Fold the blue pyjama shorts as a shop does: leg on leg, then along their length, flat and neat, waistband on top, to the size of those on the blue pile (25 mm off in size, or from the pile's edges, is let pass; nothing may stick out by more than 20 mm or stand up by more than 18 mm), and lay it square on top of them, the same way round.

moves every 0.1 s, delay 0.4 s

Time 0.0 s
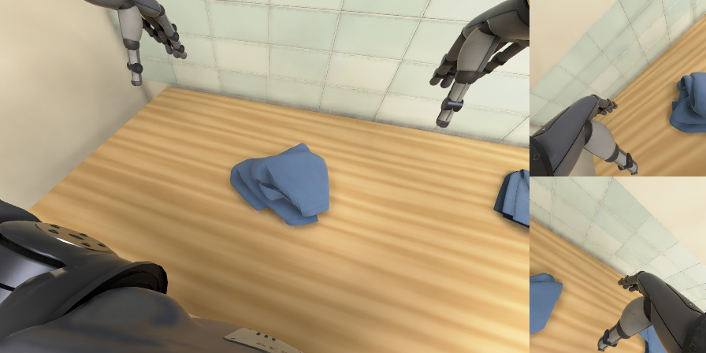C552 R565542320500600500542500591096t515488623i521606624m504606625r487607622l472604602e613534260 L449543350500600500458500409096t515512623i521394624m504394625r487393622l472396602e376524287 E524551

hold
E490501
E466502
E433504
E401506
E379507
E372508
E380507
E404506
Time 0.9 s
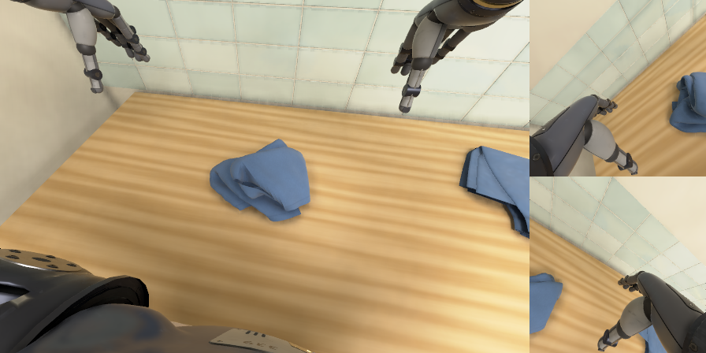C553 R547542331500600500525500597096t515488623i521606624m504606625r487607622l472604602e606534280 L428543339500600500475500403096t515512623i521394624m504394625r487393622l472396602e367524265 E514552

E438504
hold
hold
hold
hold
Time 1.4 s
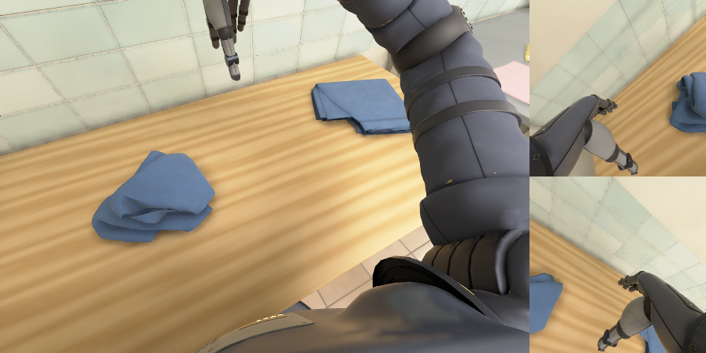C555 R477541341500600500463500593096t515488623i521606624m504606625r487607622l472604602e554533334 L376542278500600500537500407096t515512623i521394624m504394625r487393622l472396602e370523182 E478554

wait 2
L503507505500502500500t500498501i500502501m500502500r500503500l500502501
L507514512500505500500t500490501i500510501m500511500r500511500l500508504
L510522519500509500500t500489501i500511501m500512500r500512500l500508504
L513528524500511500500t500487500i500513500m500512500r500512500
L515531525500511500500t500488500i500511500m500512500r500512500l501505503
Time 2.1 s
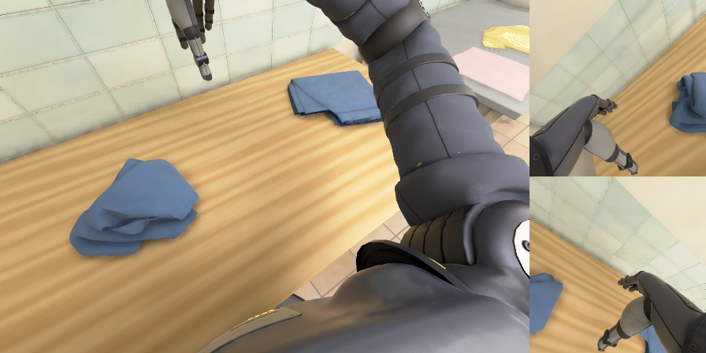C555 R469541339500600500457500590096t515488623i521606624m504606625r487607622l472604602e546533338 L372542270500600500543500410096t515512623i521394624m504394625r487393622l472396602e373523173 E474554

L515531525501511500500t500488500i500512500m500512500r500512500l501512503
L515531526501512500500t500493500i500503500m500502500r500507500l501510503
L514531526501512500500t501482499i500509500m500504500r500504500l500508501
L514531526501512500500t500496500i500502500m500501500l499500499
L514531526501512500500t501485498i500510499m500507499l499498498
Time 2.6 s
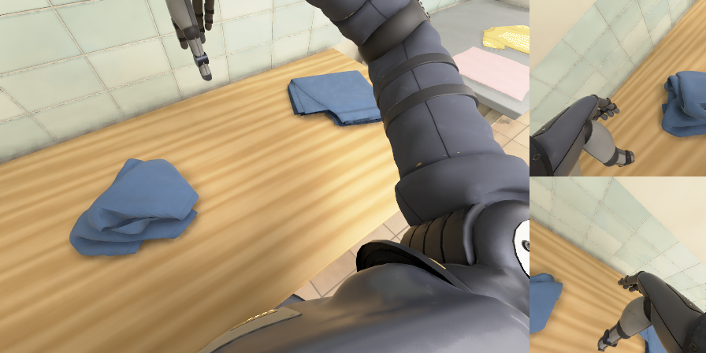C555 R469541339500600500457500590096t515488623i521606624m504606625r487607622l472604602e546533338 L378554280500600499528499404072t515497624i521410625m504409625r488409622l472404607e373519178 E474554

L515531526501511500500t499507500i500499500m500502500l499498499
L514531526501511500500i500498500m500501500l499497498
L514531526501512500500l500498499
L514530524501511499500l500499499
L511524520501509499500
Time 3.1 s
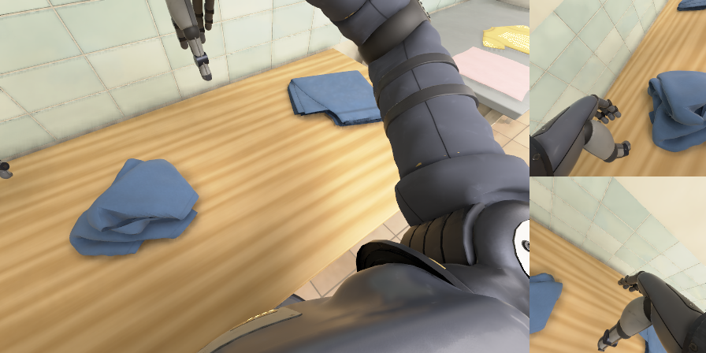C555 R469541339500600500457500590096t515488623i521606624m504606625r487607622l472604602e546533338 L386572294500600499505499400048t516482624i521420625m504417625r488417622l473418611e371512193 E474554

L507517515501507500500
L504508507
hold
hold
L500500500
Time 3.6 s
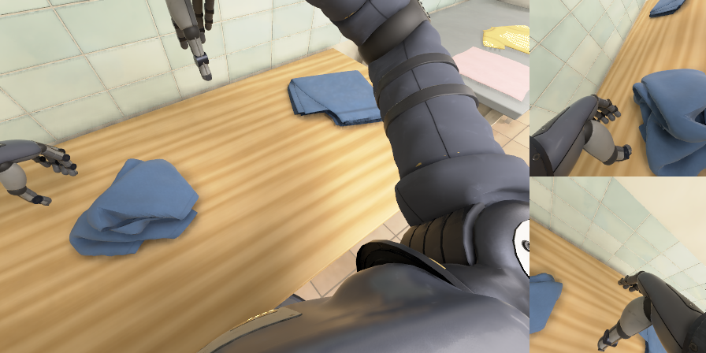C555 R469541339500600500457500590096t515488623i521606624m504606625r487607622l472604602e546533338 L394588307500600499485499401055t515488624i521419625m504418625r488417622l473416609e370511212 E474554

Lt500495500i500504500m500504500r500504500l500505500
L501504501t500489500i500511500m500511500r500511500l500511500
L502509500t501490500i500505500m500502500r500506500l500506500
L503514500t500499500i500502500m500502500r500502500
L504518500t500497500i500503500m500504500r500503500l500503500
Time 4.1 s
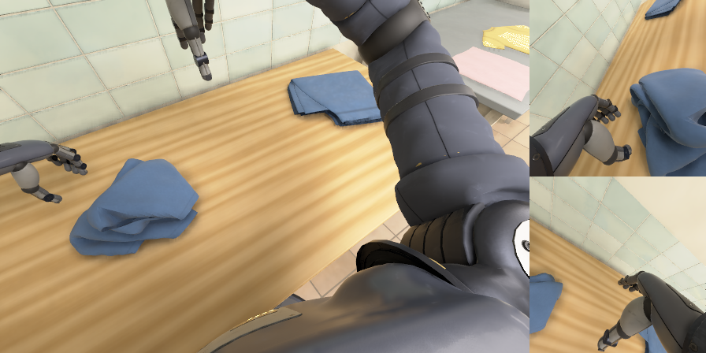C555 R469541339500600500457500590096t515488623i521606624m504606625r487607622l472604602e546533338 L395590309500600500482500402055t515488624i521419625m504418625r488417622l473416609e370511215 E474554

L504519500t501491498i500507499m500505499r500504500
L502520500t502476494i500514497m500507498l500503500
L502520500t500499500i500501500m500501500
L501520499t500493499i500505499m500504500
L501519496t499512503i500494501m500499501
